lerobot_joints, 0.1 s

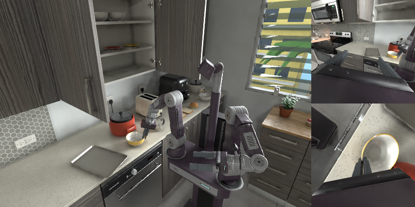R joints 100 -1 134 23 37 15, 67 -483 964, 19 -24 -95, 71 -63 31, 5. L joints 46 -17 139 71 103 40, 292 81 1208, 41 -90 -16, -90 -37 -22, 110. Torso joints 606. Camera 899 398 1802, -68 -61 -41, -66 75 -2
{"right_j1.pos": 100.4, "right_j2.pos": -1.2, "right_j3.pos": 133.9, "right_j4.pos": 22.6, "right_j5.pos": 37.3, "right_j6.pos": 14.8, "right_grip.pos": 5, "left_j1.pos": 45.7, "left_j2.pos": -16.6, "left_j3.pos": 139.3, "left_j4.pos": 70.6, "left_j5.pos": 102.5, "left_j6.pos": 40.5, "left_grip.pos": 100, "t1.pos": 605.6}

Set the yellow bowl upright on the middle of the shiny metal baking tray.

{"right_j1.pos": 100.5, "right_j2.pos": -2.0, "right_j3.pos": 133.3, "right_j4.pos": 22.1, "right_j5.pos": 38.6, "right_j6.pos": 15.5, "right_grip.pos": 0, "left_j1.pos": 45.8, "left_j2.pos": -16.5, "left_j3.pos": 139.3, "left_j4.pos": 70.6, "left_j5.pos": 102.6, "left_j6.pos": 40.4, "left_grip.pos": 100, "t1.pos": 605.7}
